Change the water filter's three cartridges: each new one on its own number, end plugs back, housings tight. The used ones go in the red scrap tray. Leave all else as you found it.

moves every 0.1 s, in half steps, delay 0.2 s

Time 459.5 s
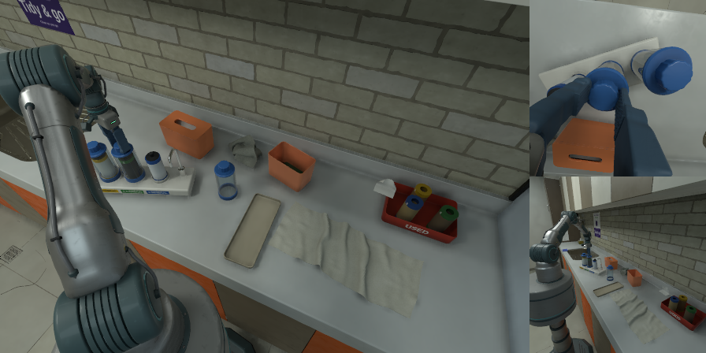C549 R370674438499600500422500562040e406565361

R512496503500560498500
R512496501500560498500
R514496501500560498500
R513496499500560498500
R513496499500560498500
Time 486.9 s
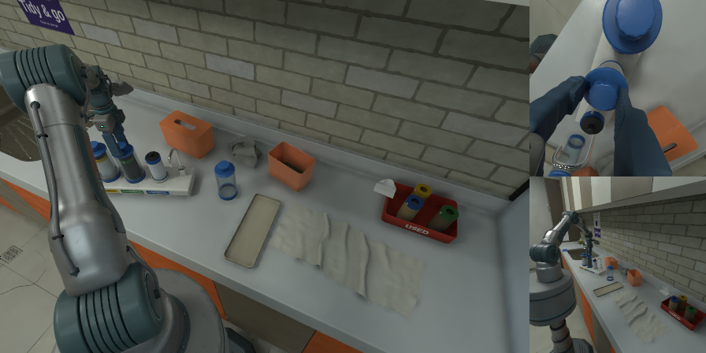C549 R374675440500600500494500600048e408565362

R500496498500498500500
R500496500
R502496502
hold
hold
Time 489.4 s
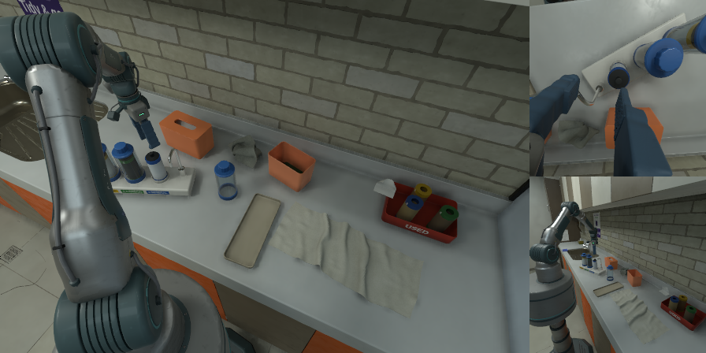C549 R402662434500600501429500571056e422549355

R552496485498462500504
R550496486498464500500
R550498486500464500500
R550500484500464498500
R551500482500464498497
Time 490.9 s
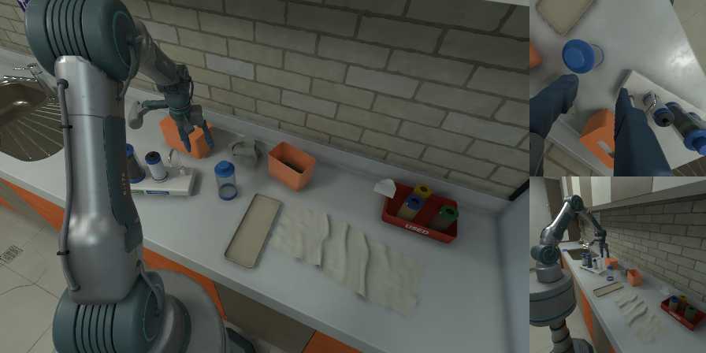C549 R442665424500600500402500479058e441541349

R557508482500462498500
R556510479500464498500
R553520483500466498500
R546532485500472500500
R529544490500482500500
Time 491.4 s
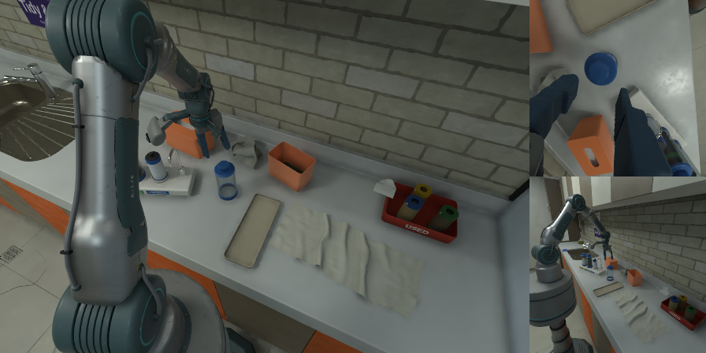C549 R456668420500600500414500449058e448541348

R512550492
R503552495
R501550494
R501538496
R501526496500500500500
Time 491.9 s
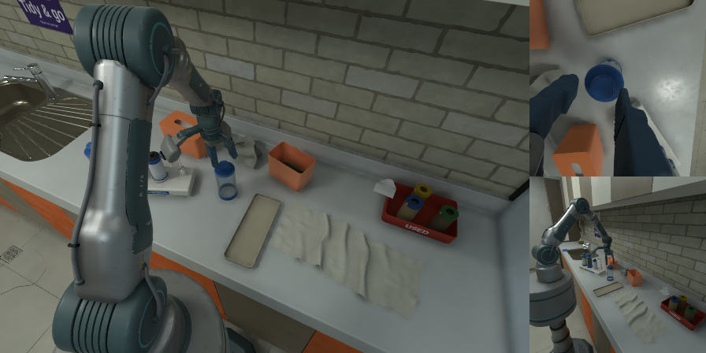C549 R461680419500600500420500440058e452546353

R500510498
R500502498
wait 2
R502498498500500500496
R506500501500500500490
R507502504
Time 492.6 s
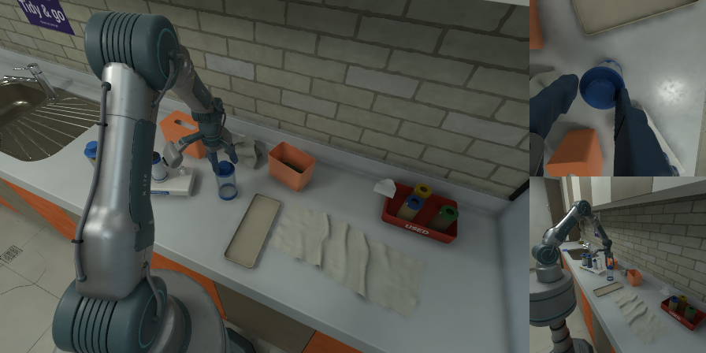C549 R461685419500600500420500440058e452549356

R506500501
hold
hold
R501498496500500500490
hold
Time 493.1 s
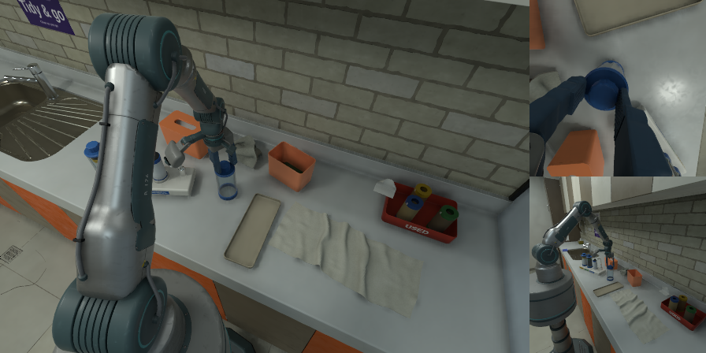C549 R462686420500600500420500440048e453550357

hold
hold
R500498498500500500490
R500498498500500500490
R500498498502500500490
hold
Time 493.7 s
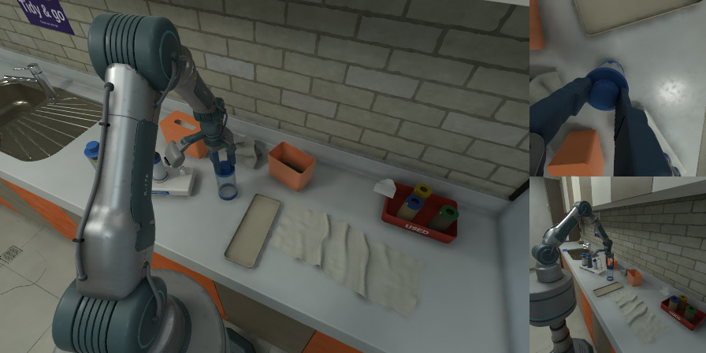C549 R462686420500600500420500440040e453550357

hold
R501496496500500500500
hold
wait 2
R500488498
R500476498
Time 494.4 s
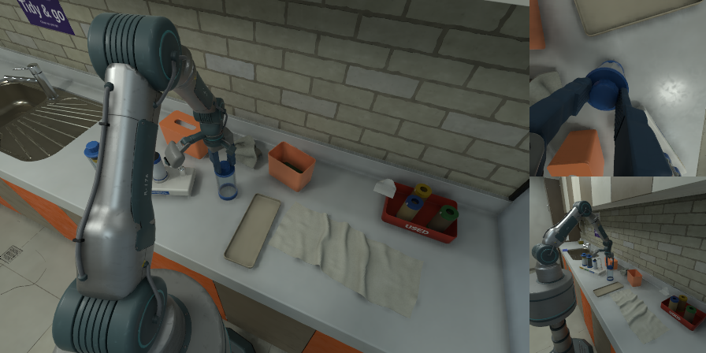C549 R462686420500600500420500440040e453550357

R500456498
R498442498
R498430498500498500500
R498424498500496500500
R498422498500488500500
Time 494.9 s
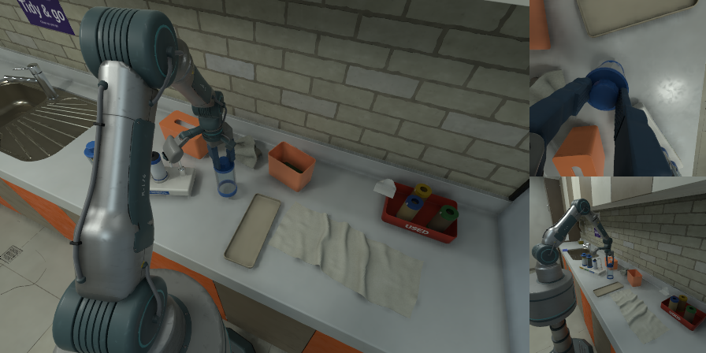C549 R462679420500600500420500440040e452546354

R497426497500478500500
R495436497500470500500
R493444496500466500500
R490450498500464500500
R490452498500464500500
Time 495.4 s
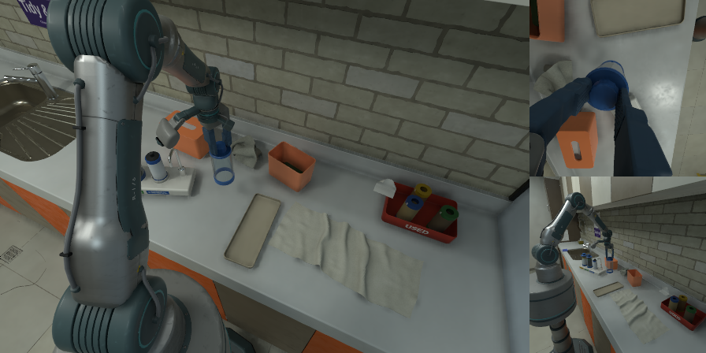C549 R461662420500600500429500429040e451539345

R492454498500464500500
R493454496500464498500
R491452496500462498500
R489450494500462500500
R491452496500464500500
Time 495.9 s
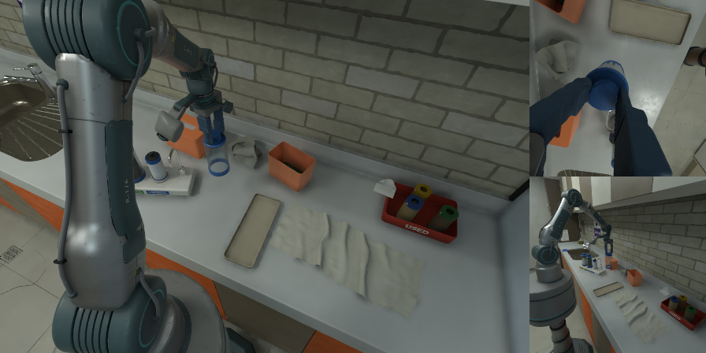C549 R459651420500600500455499411040e449535340

R493452496502464500500
R490454500502464500500
R488456499500464500500
R484460501500464500500
R481464502500462500500
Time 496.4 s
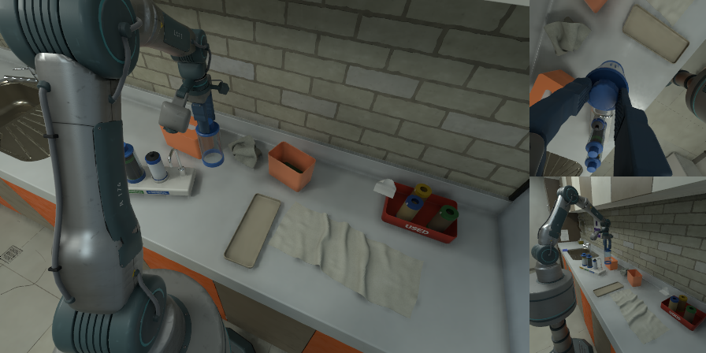C549 R456639420500600500486500401040e447531335

R477470501500462500500
R473474502500464500500
R470478506502464500500
R468480507502464500500
R464484505500464500500
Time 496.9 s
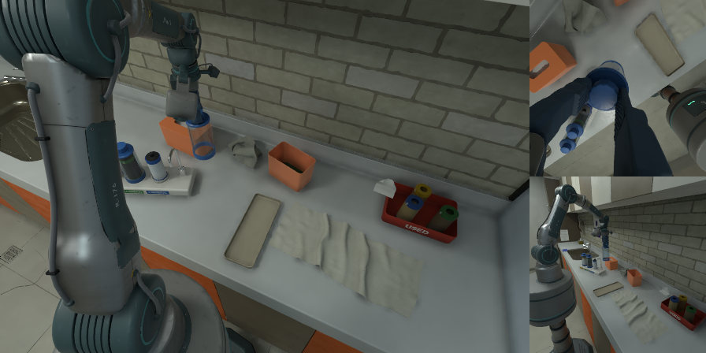C549 R451632421500600499519499402040e445530333

R462486506500464500500
R457490509502462500500
R457494509502464500500
R455496511502464500500
R455496511500464500500
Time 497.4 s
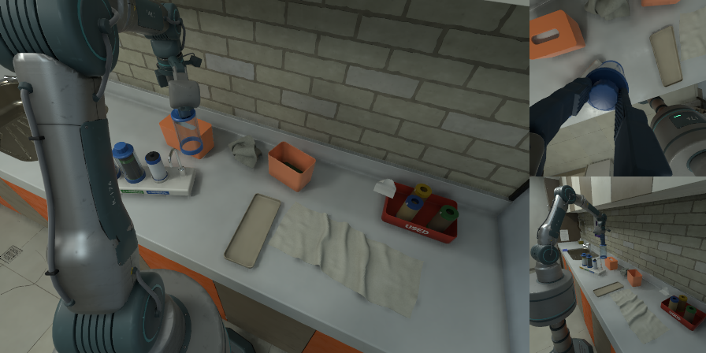C549 R441628424500600500550500413040e442531334

R455496511500462500500
R455496509502462500500
R456498507502464502500
R456498507502464502500
R457496509500464500500
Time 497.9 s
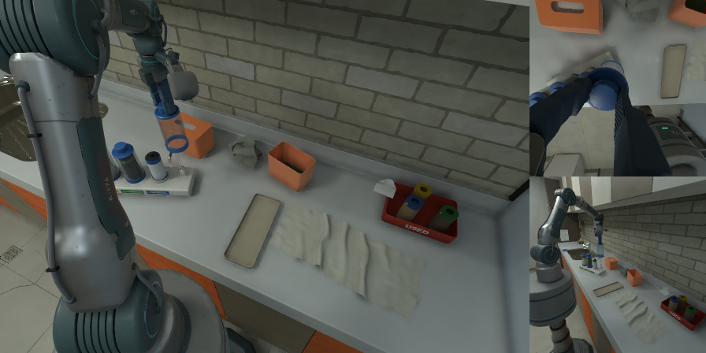C549 R430628427501600500575499434040e437533337

R457496511500462500500
R457496509502464500500
R455496509502464502500
R456494507502464500500
R455496509500462500500
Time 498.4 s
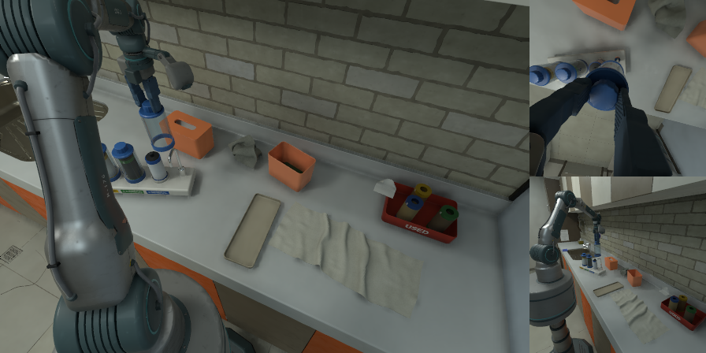C549 R418629430500600499592499461040e433535340

R457498509500464500500
R459500508502468502500
R469514504502476502500
R479530502502482500500
R492544498
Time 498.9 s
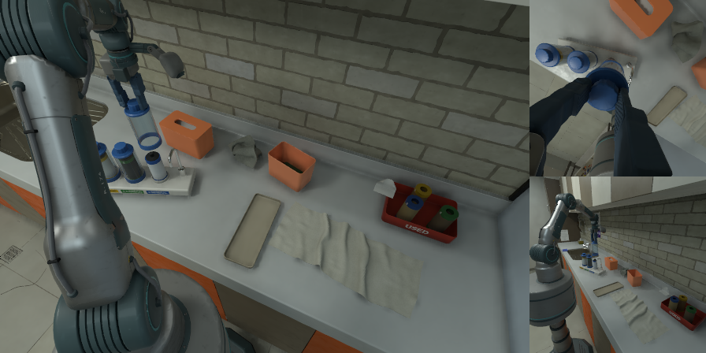C549 R407629433500600500600500492040e428538344

R498546498
R501538496
R501522496
R501508496
R501500496
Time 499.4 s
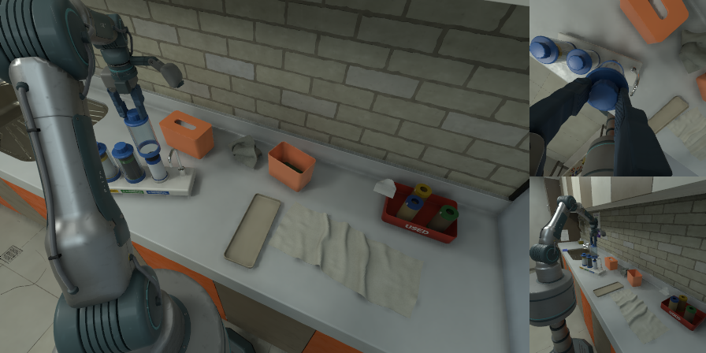C549 R404638434500600500600500500040e426541347

hold
hold
R501502496
R501512496
R501528496
R501538496
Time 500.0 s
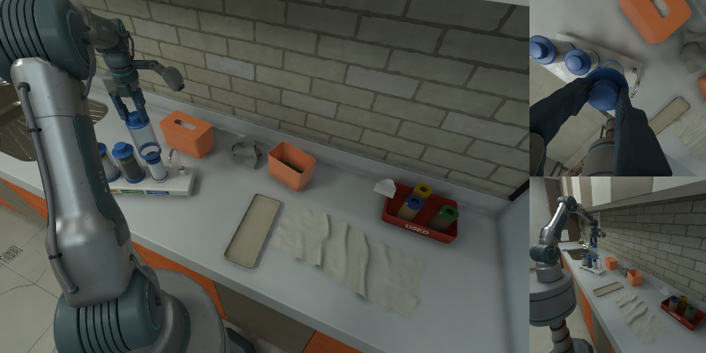C549 R404641434500600500600500500040e426542347

R501546496
R501548496
R501552494
R501554494
R501554496500498500500
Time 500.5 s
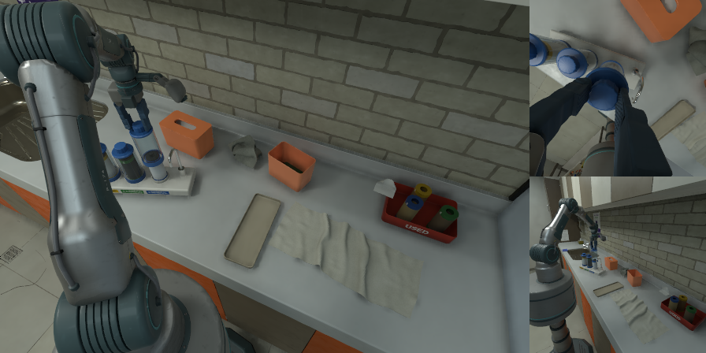C549 R404652434500600500600500500040e425545351

R502554498
R502550498
R503544497
R501530496
R501518496
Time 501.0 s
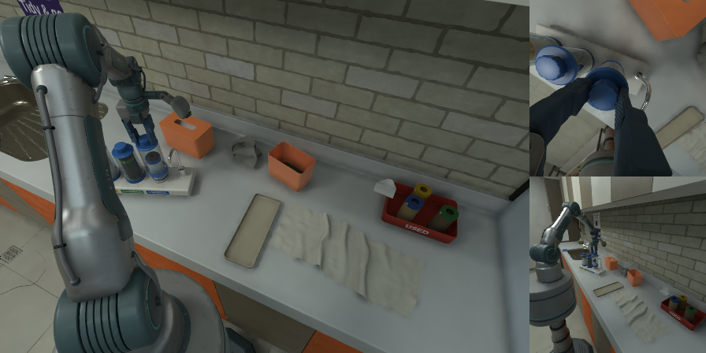C549 R405666434501600500600499501040e424550356

hold
R500498498
hold
hold
R501498496
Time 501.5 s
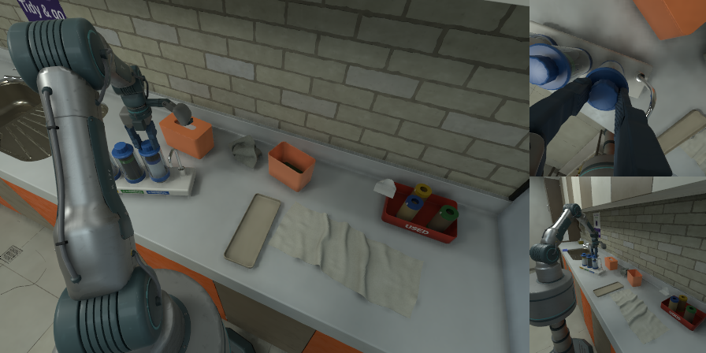C549 R405672434500600500600500500040e423552358

R501500496
R499502496
R498502498
R499502496
R501500496
R501498496
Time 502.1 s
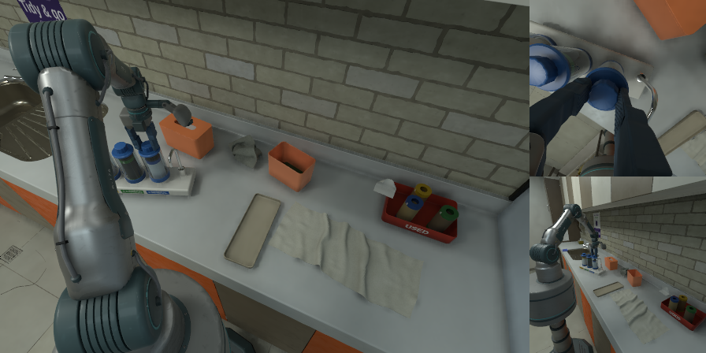C549 R404673434500600500600500500040e423553358

R501500496
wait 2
R501500496500506502500
R501500494500514502500
R502500492500522502500
R500500492500528502500
R500500490500536502500
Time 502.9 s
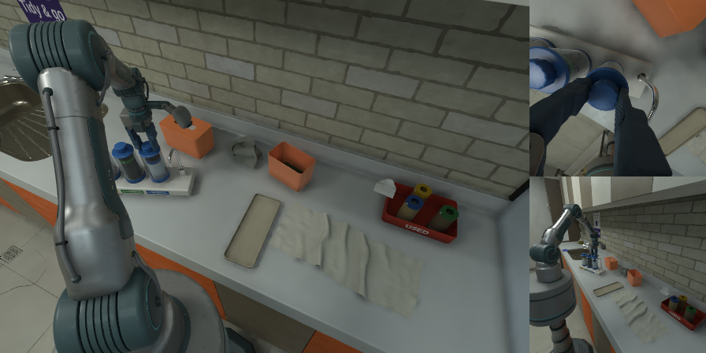C549 R404673434501600500600499496040e423553358

R498500489500544502500
R499500487500552500500
R497500487500558500500
R497500487500562502500
R495500487500562502500
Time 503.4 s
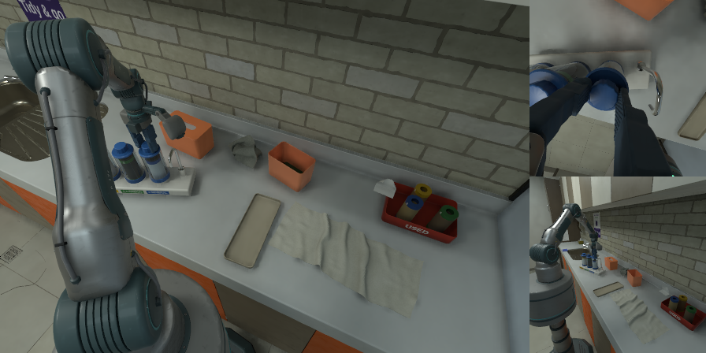C549 R404673432500600500591499459040e423552358

R494498489500562502500
R494498491500562500500
R494498491500562500500
R493498492500562500500
R491498494500562502500
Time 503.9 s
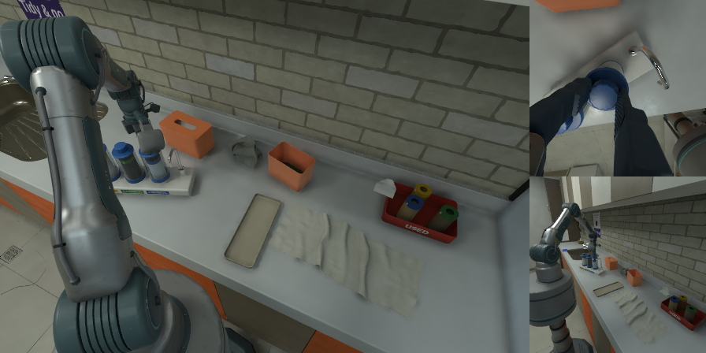C549 R402673430500600500557499418040e422551356

R491498494500562502500
R491500496502562500500
R491500496502562500500
R490498498502562500500
R490498498502560500500
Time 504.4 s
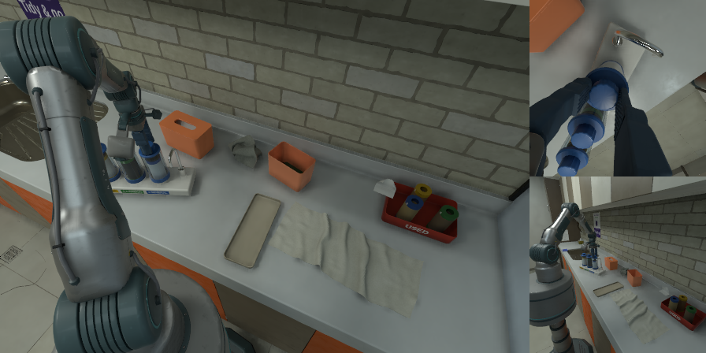C549 R400673429500600499507499400040e421551356

R492498500502560500500
R491498502502562500500
R493498503502562500500
R493498505502560500500
R495498505502560500500
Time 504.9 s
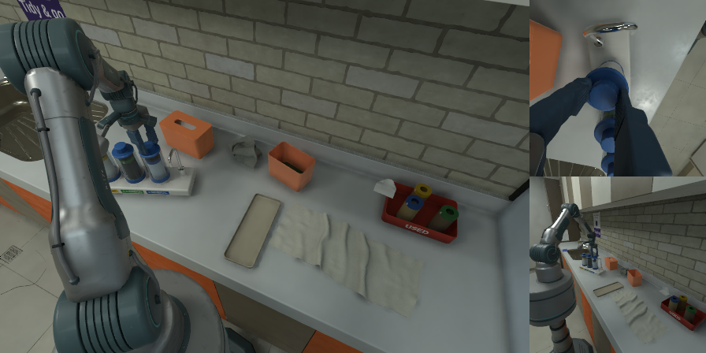C549 R397673429500600499455499411040e420552356

R494498507502562500500
R496498507502562500500
R498498508502560500500
R498498508502560500500
R500498510502560500500
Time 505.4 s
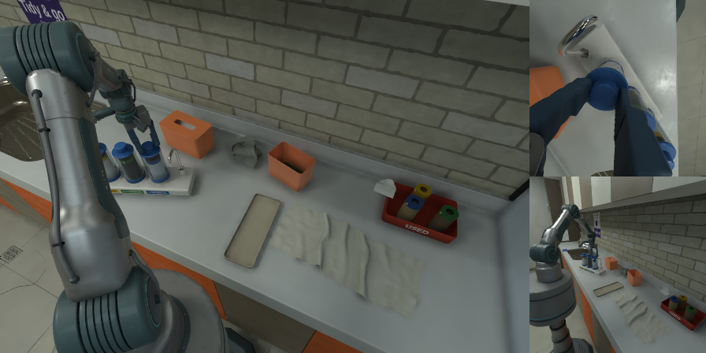C549 R395673431500600499416499446040e419553357

R500498510502560500500
R502498509502560500500
R502498509502560498500
R504500509502560498500
R505500507502562498500
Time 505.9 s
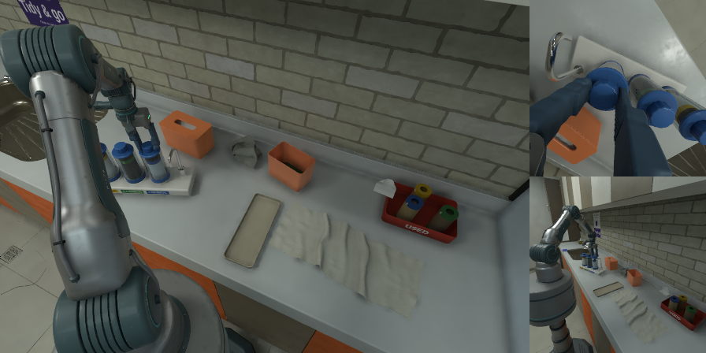C549 R394673434499600499400499497040e418555359

R507498508502562498500
R507498508500560498500
R509498506500560498500
R509498506500560498500
R509498504500560498500
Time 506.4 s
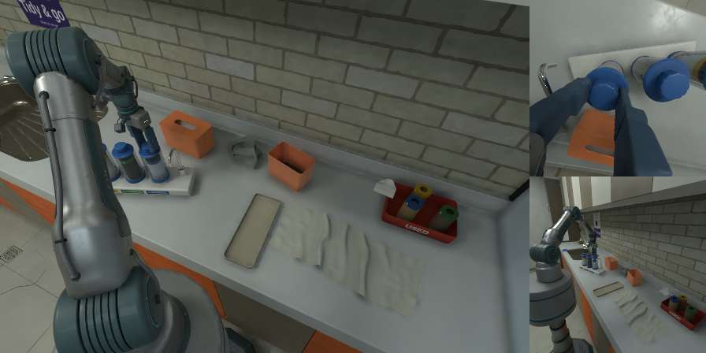C549 R395673436499600500410499544040e419556360

R509498504500560498500
R512498503500560498500
R512498503500560498500
R512498501500560498500
R512498501500560498500
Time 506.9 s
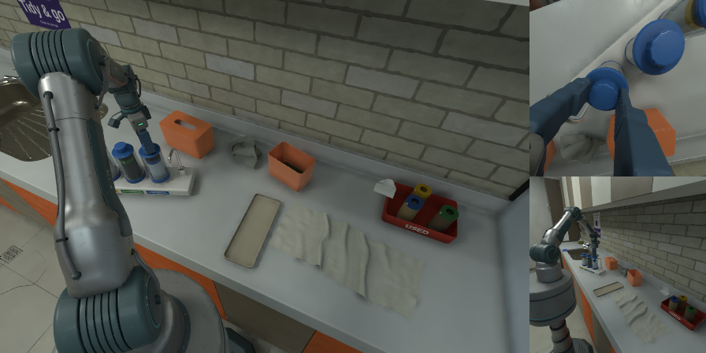C549 R397674438499600500450499587040e420557361

R513498499500560498500
R513498499498560498500
R513498497498560498500
R511498494498560500500
R511498494498560500500
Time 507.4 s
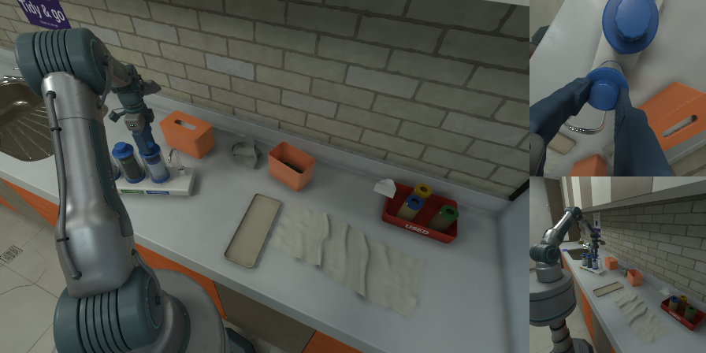C549 R399674439500600500501500600040e421557361

R510498492498560500500
R510498492498560500500
R510498490498560500500
R510498490498560500500
R508498490498556500500
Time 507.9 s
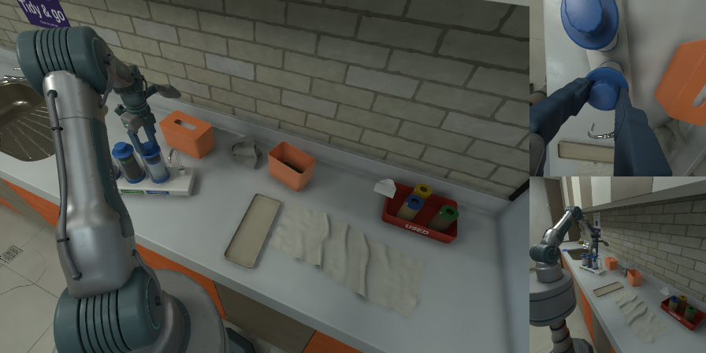C549 R402674438500600501552499586040e422556361

R508498490498548500500
R506498491498540500500
R506498491498532500500
R504498493500524500500
R503498495500518500500
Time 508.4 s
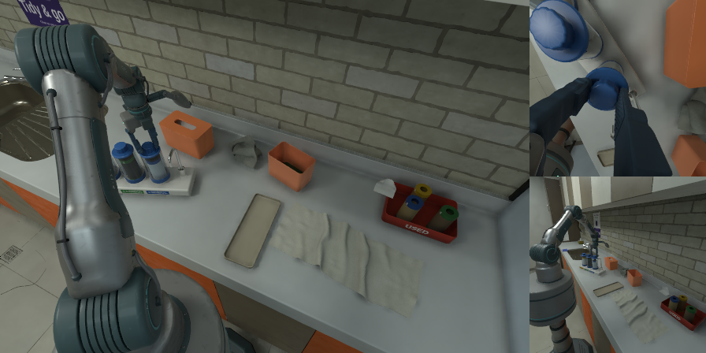C549 R404674437500600500583500556040e423555360

hold
hold
hold
R501498496500500500515
R501498496500500500506
hold
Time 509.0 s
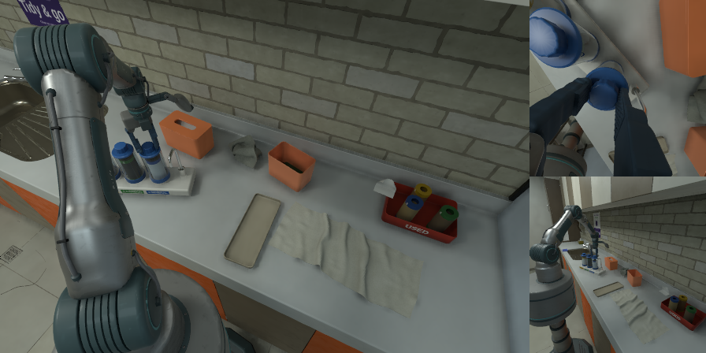C549 R404674436500600500588500547040e423555360

hold
R500496498500500500510
hold
R504498499
R506498499
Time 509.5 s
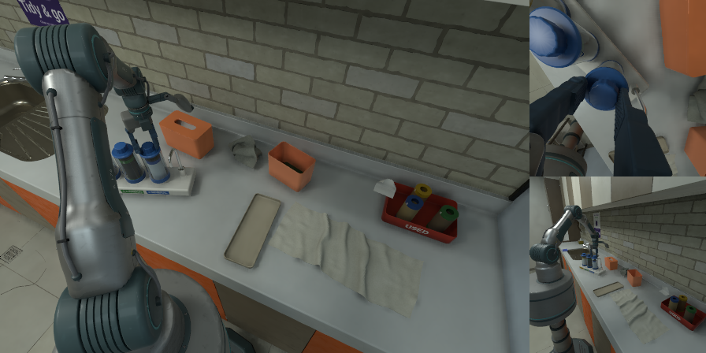C549 R404674436501600500588500547046e423555360

R508498500
R508496502
R504496501500496500500
R500496500500486500500
R498498502500476500500
